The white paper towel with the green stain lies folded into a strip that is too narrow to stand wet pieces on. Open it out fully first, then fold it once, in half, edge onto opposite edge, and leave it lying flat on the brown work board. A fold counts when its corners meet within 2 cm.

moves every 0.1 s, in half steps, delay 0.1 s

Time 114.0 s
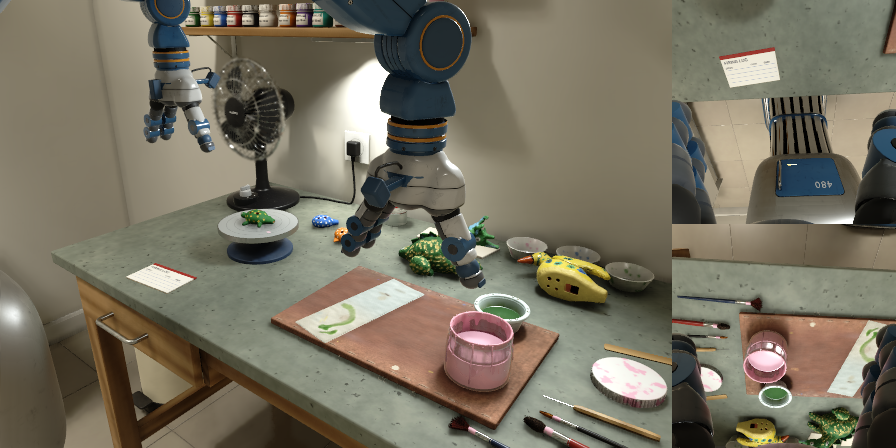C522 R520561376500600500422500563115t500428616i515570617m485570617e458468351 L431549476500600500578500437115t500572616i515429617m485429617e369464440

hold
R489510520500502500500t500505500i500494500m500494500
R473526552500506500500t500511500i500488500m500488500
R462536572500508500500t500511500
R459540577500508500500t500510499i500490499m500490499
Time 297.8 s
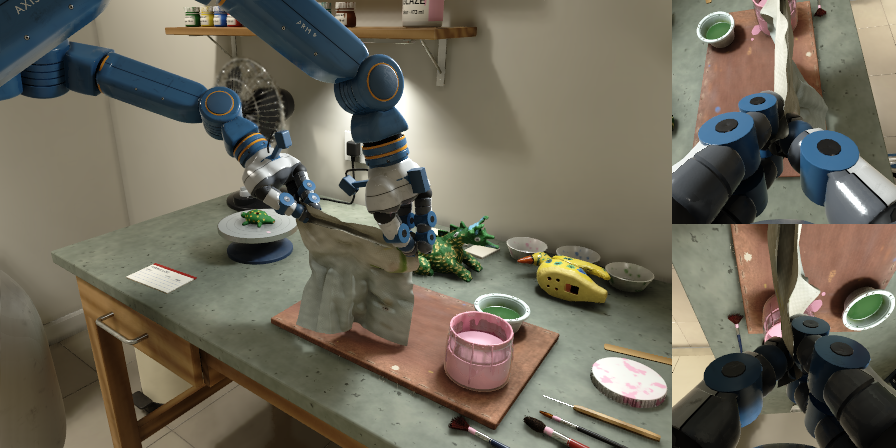C522 R526574414527596489563491578000t500496615i517509620m483507619e449481394 L486574446563564456437508423000t500504616i517492620m483492620e377516470

R526522534504500497500 L526522534504496497500
R524522530507500495500 L524522530507494495500
R523522528509500492500 L521522527509492494500
R523522526509500492500 L521522529509492494500
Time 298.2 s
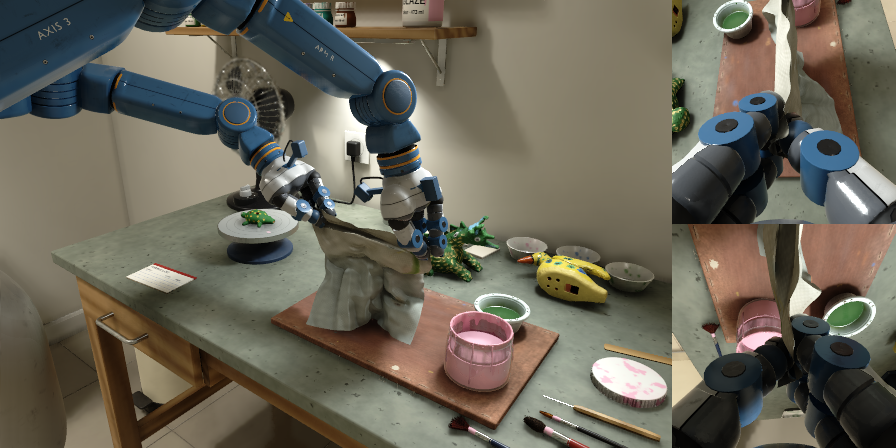C522 R532579421529595492562487577000t500496615i517509620m483507619e453490397 L492579453566564460440512421000t500504616i517492620m483492620e382524468

R523524528509500492500 L523524528509492494500
R523524528509500494500 L521524529509492494500
R521522527509498494500 L521524527509492492500
R520522523509498492500 L519524525509492492500
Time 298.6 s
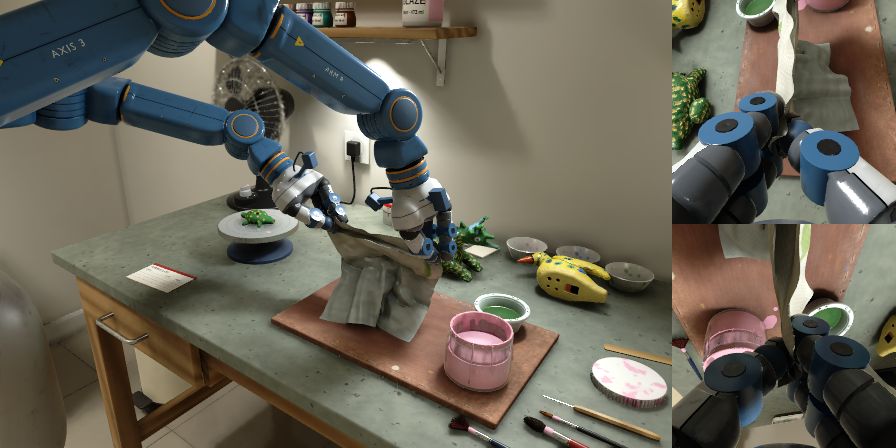C522 R537584427534594498562479576000t500496615i518509620m483507619e456497399 L497584459570563468445520419000t500504616i517492620m483492620e385529465

R518524523510500490500 L516524523511492494500
R516526519510500490500 L516524519513492494500
R515524516510500490500 L515524518513492492500
R513524516512500490500 L513524516513490492500
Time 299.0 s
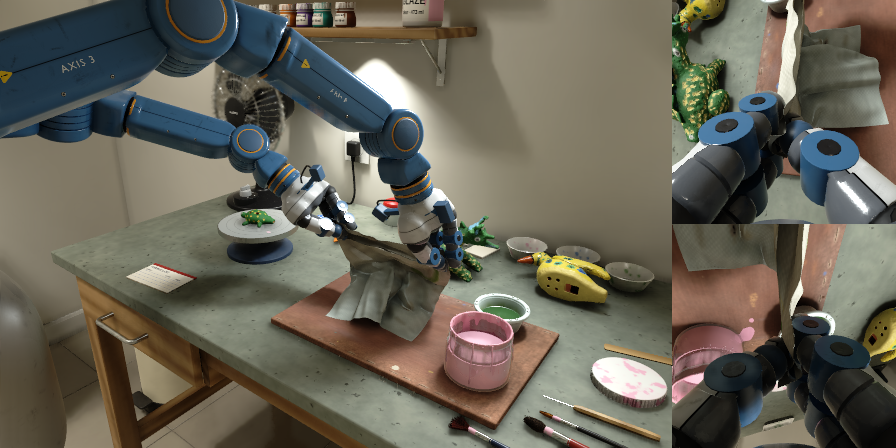C522 R541590432540592505560470574000t500496615i518509620m483507619e458502399 L501590464575562477451530418000t500504616i517492620m483492620e387533462

R513526516512500490500 L513524518515490491500
R513524514513500492500 L511522516513490494500
R508514509 L506516509508494497500
hold
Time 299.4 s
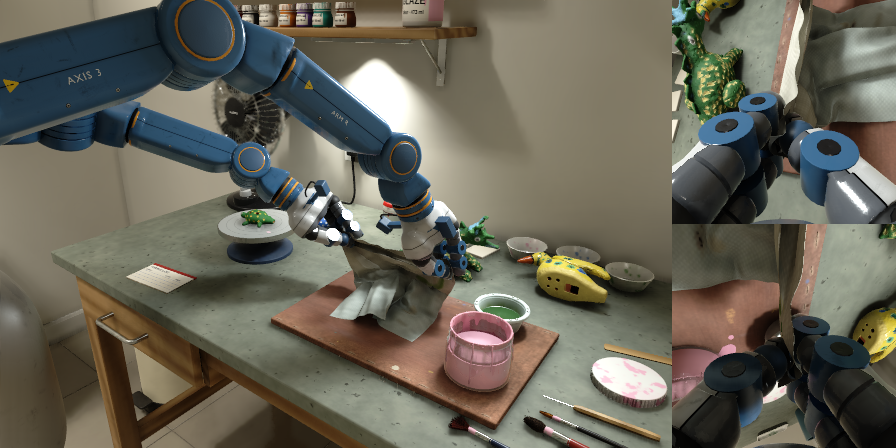C522 R544596436545588513558460571000t500496615i518509620m483507619e460506399 L504595467580559488458540418000t500504616i517492620m483492620e389536460

hold
hold
L500498500
hold
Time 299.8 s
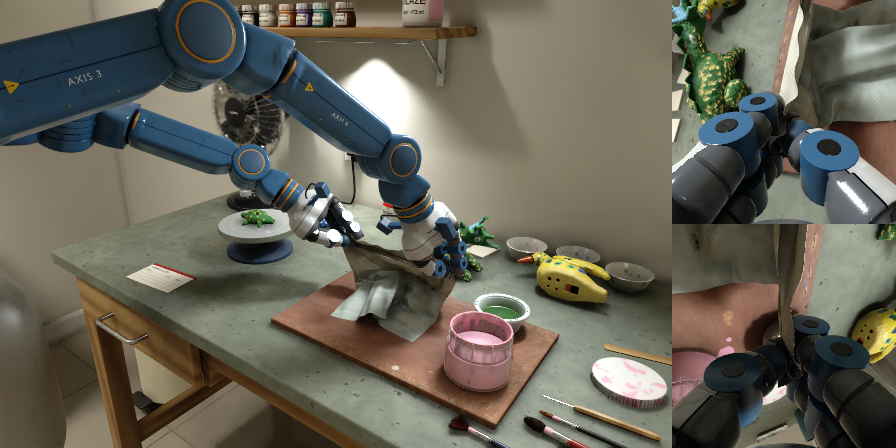C522 R544596436546588513557460571000t500496615i518509620m483507619e460507399 L504596467580559488458540418000t500504616i517492620m483492620e389537460

hold
hold
hold
R500498500e493504505 Le497502505
Re491506504 Le497502507
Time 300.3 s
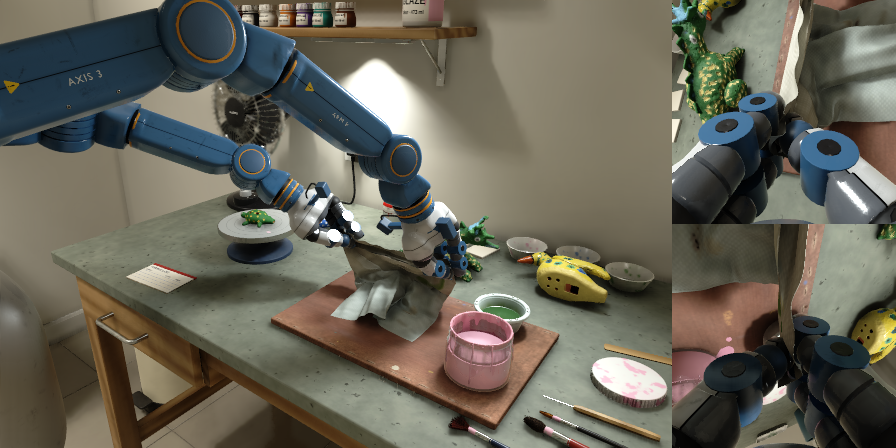C522 R544595436546588513557459571000t500496615i518509620m483507619e460507399 L504596467580559488458540418000t500504616i517492620m483492620e389537460

Re494508499 L498498500e497502507
Re493508497 Le497502507
Re493510497 Le495504507
Re493510495 Le497506505
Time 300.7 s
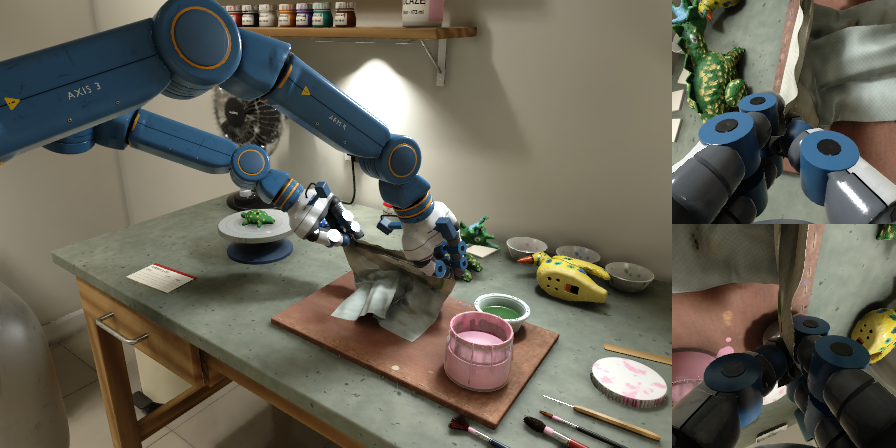C522 R544596436546588513557460571000t500496615i518509620m483507619e459509400 L504596468580559488458540418000t500504616i517492620m483492620e389537461

R500496500e493512495 Le497506505
Re491514496 Le495508505
Re493514495 Le494508503
Re493514495 Le496508503
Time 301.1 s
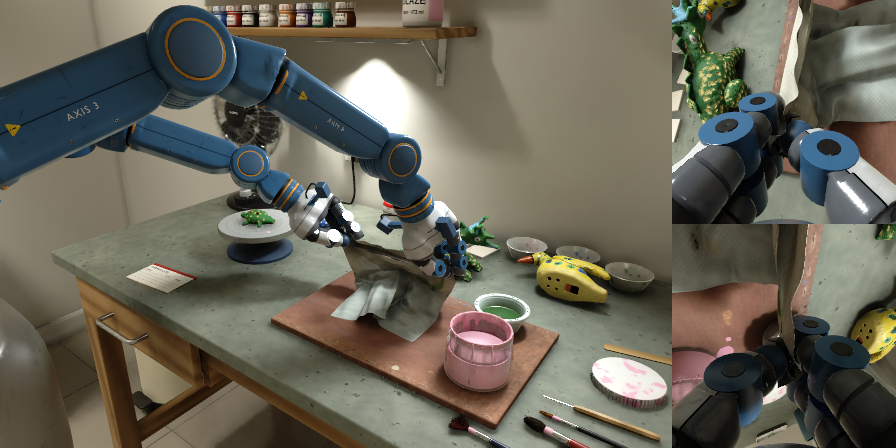C522 R544595436546588513557459571000t500496615i518509620m483507619e457511399 L504596468580559488458540418000t500504616i517492620m483492620e388539462

Re493516495 Le496508501
Re493518495 Le496510501
R500500498e493518495 Le496512501
Re493518495 Le496512501
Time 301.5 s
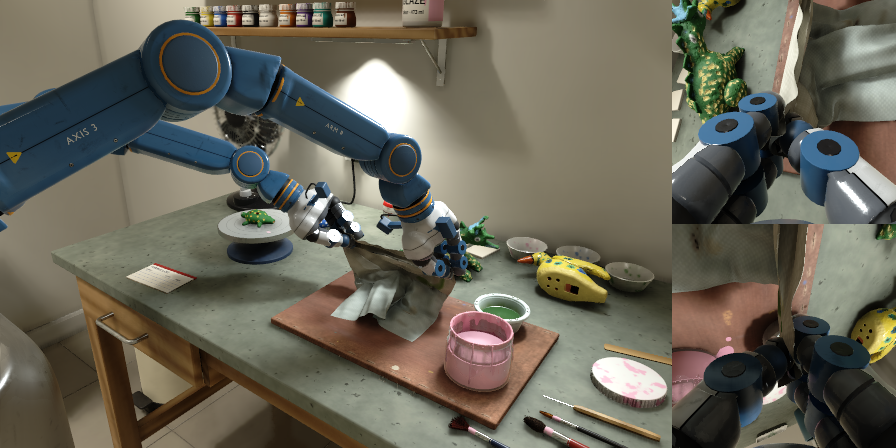C522 R544595436546588513557459571000t500496615i518509620m483507619e456515398 L504596468580559488458540418000t500504616i517492620m483492620e387541462

Re493520495 Le496512501
R500500500e495516495 Le496510499
Re497512496 L500500500e498508500
Le498504498
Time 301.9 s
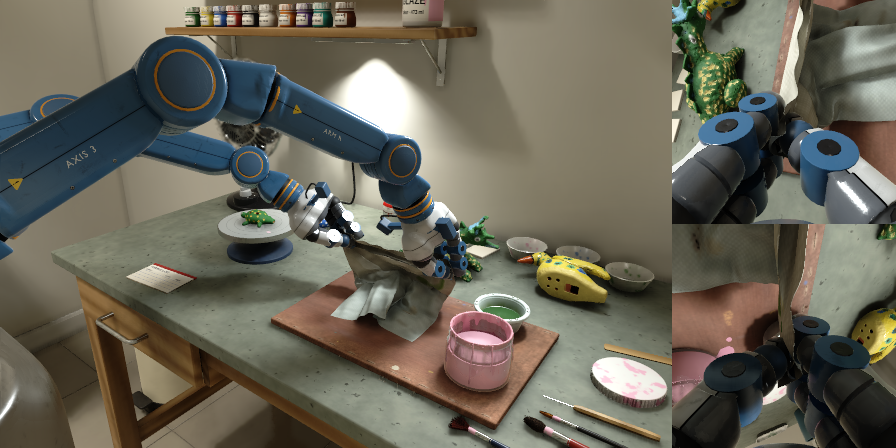C522 R544596436546588513557460571000t500496615i518509620m483507619e455519397 L504595467580559488458540418000t500504616i517492620m483492620e387544462

hold
hold
hold
R497496494 L495496497
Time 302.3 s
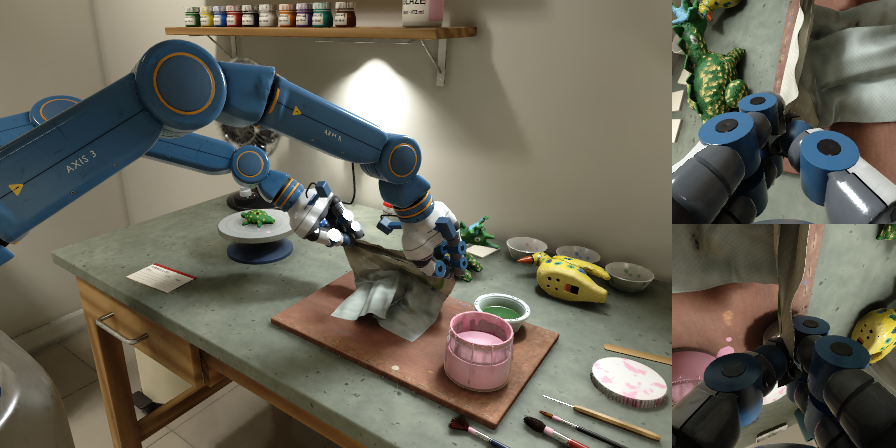C522 R544595436546588513557460571000t500496615i517509620m483507619e454520396 L504595468580559488458540418000t500504616i517492620m483492620e387544462

R484472479493500505500 L482472479492506503500
R469444461486500511500 L467444461483512509500
R459430453482500513500 L459430455482514511500
R458432449482500513500 L458432451482514511500
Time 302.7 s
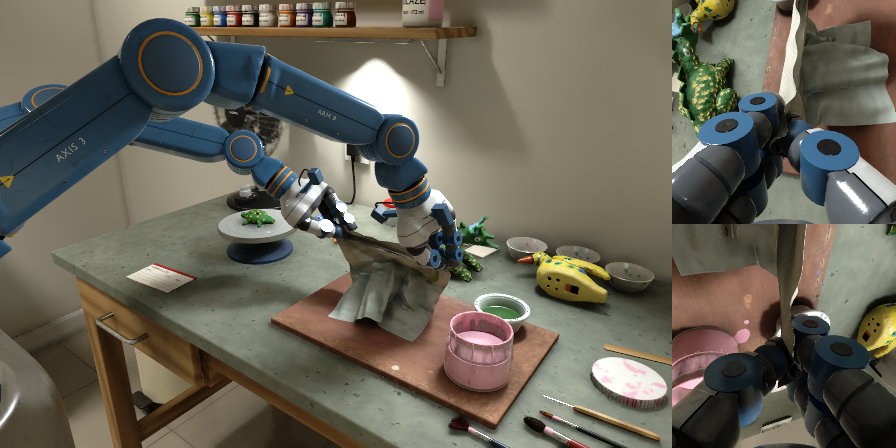C522 R539587430541591507559467574000t500496615i518509620m483507619e452514395 L500588462577561479452532418000t500504616i517492620m483492620e384540464

R462440450486500511500 L460438450483512509500
R462444450490500510500 L461440452489510508500
R460444450491500508500 L461442452493510505500
R460446450491500506500 L460444450493510505500
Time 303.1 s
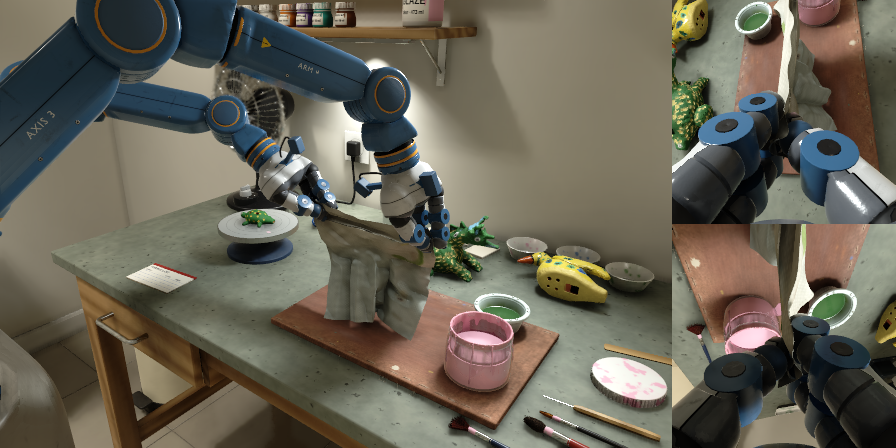C522 R531574420534594499561479576000t500496615i518509620m483507619e446503389 L491574452570563467444521420000t500504616i517492620m483492620e377530465

R460450450491502506500 L460452450491510506500e472468503
R458456451493502507500 L460456450491508506500e472472503
R455468445493500507500 L456468447493506505500e470468501
R453480442493500505500 L453478442495504505500e467462498
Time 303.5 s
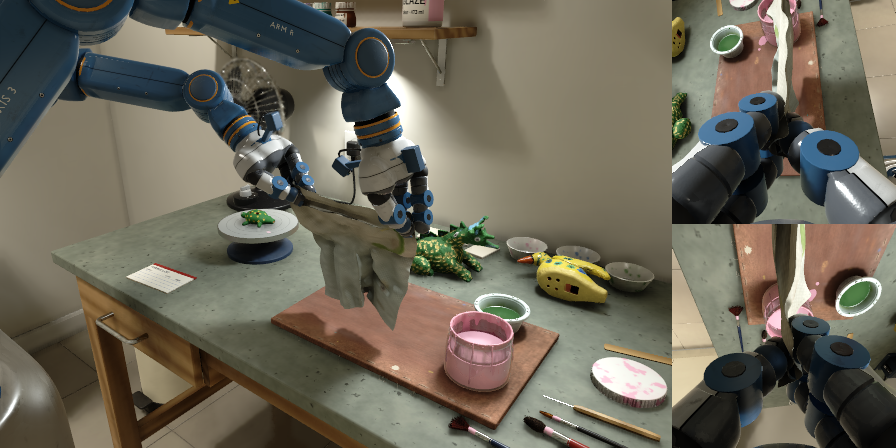C522 R522564409530595494562486577000t500496615i517509620m483507619e439493382 L483564441566563459438514422000t500504616i517492620m483492620e371522466

R455492443494500503500 L453492443495500505500e469466498
R458502449495500505500 L458502451495500505500e475474496
R469516463 L471516463
R482530477 L481530475
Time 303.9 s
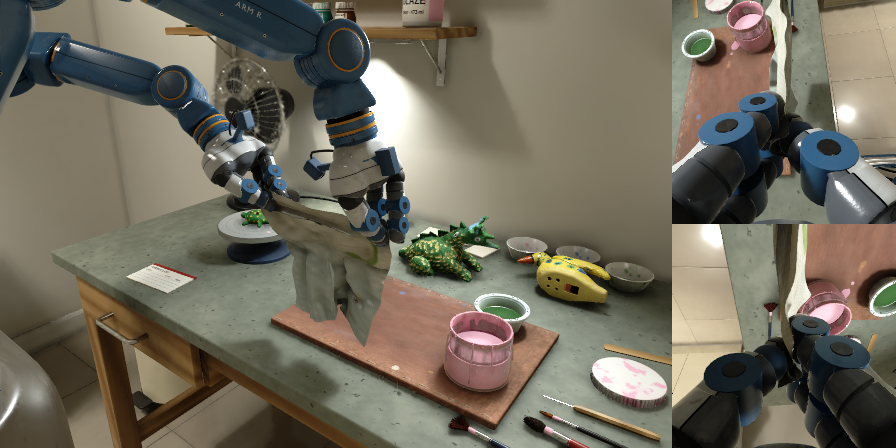C522 R513563397527596490562491578000t500496615i518509620m483507619e432485373 L473563429563564456438509422000t500504616i517492620m483492620e364514465

R492538489 L492538489
R500538500 L500538502
R513534516 L513536516
R524528530 L524530532
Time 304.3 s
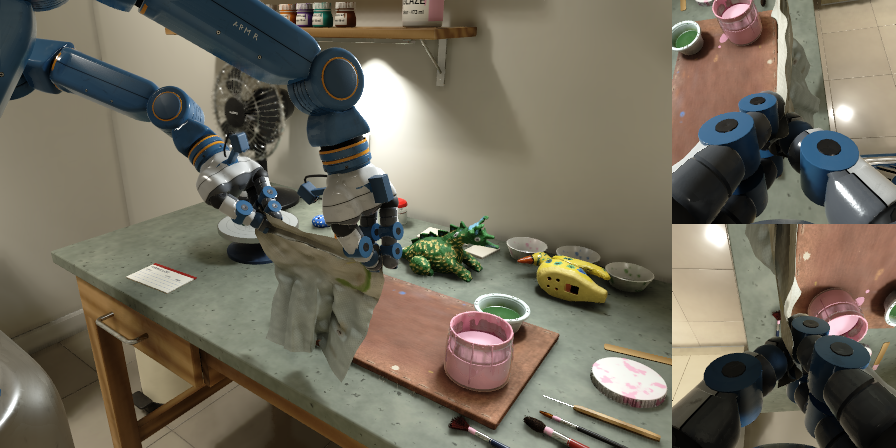C522 R512571396527596490562491578000t500496615i517509620m483507619e433486373 L472571428563564456437509423000t500504616i517492620m483492620e364516466

R534526541 L532526541
R537524546 L535524546
R537524546 L537524546
R537524546 L537524546
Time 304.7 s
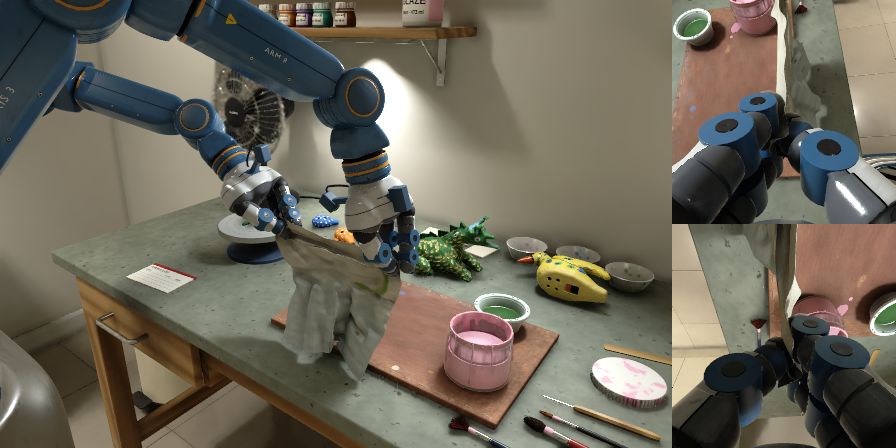C522 R519577405526596489563491578000t500496615i518509620m483507619e439493382 L479577437563564456437508423000t500504616i517492620m483492620e369524468

R537528546503500495500 L537528546504496497500
R537532546507500493500 L537532546507492495500
R537534544509500492500 L537534546509492492500
R539536546509500492500 L537536546509492492500
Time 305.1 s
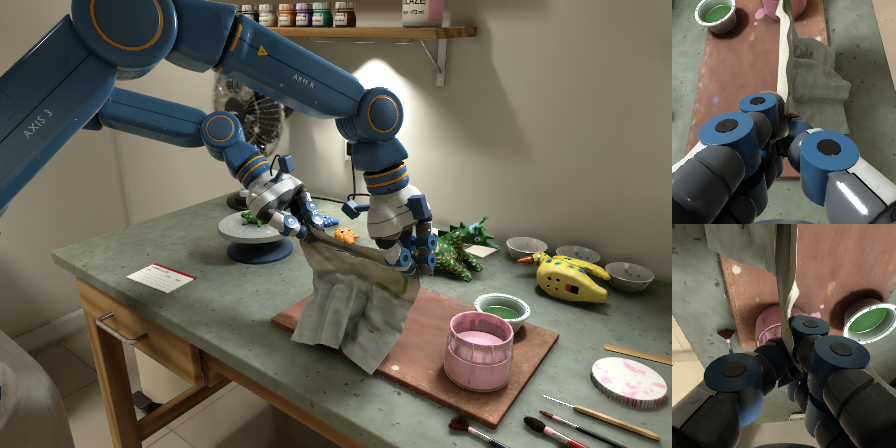C522 R527584415529595492562487577000t500496615i517509620m482507619e445502389 L488584447566564460440513421000t500504616i517492620m483492620e375533468

R537538546509500492500 L535538545509492494500
R535536545509500492500 L534538543509492494500
R531536539511500492500 L532536541513492494500
R531538535512498490500 L530536539515490493500
